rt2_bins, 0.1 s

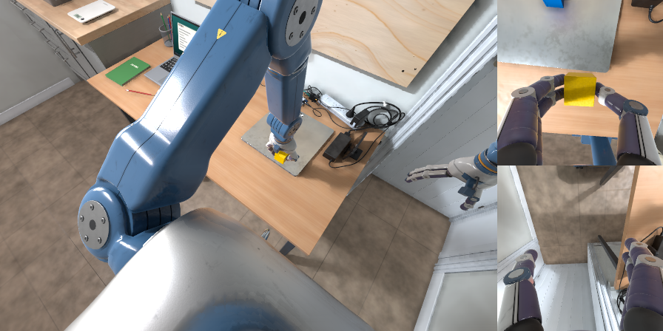R 659 -225 202, 0 0 -100, 0 100 0, 126, tips 0 -75 146, 12 74 147, -12 74 147. L 530 219 122, 22 3 -98, 2 -100 -2, 35, tips 0 26 145, 12 -26 146, -12 -26 146. Camera 132 43 767, 38 32 -87, 63 -77 -1

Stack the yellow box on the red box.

0 128 128 128 128 128 128 0 128 128 128 128 128 128 128 128 128 140 133 131 127 129 127 214 128 128 128 128 128 128 128 128 128
